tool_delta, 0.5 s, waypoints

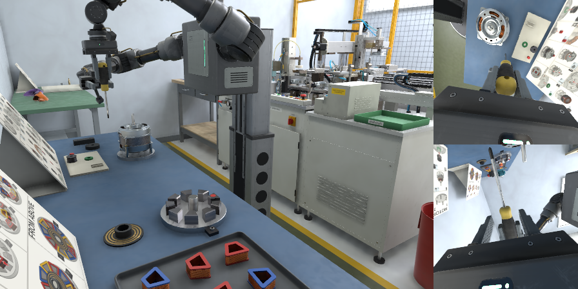R -428 130 1169, 57 6 -82, 82 0 57, 55. L -412 90 1147, 0 100 0, -82 0 -57, 32. Base. Camera 390, 0 30 96, 100 1 0

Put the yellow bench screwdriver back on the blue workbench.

R499500522500500500460 L500500500500500501468 B500500500
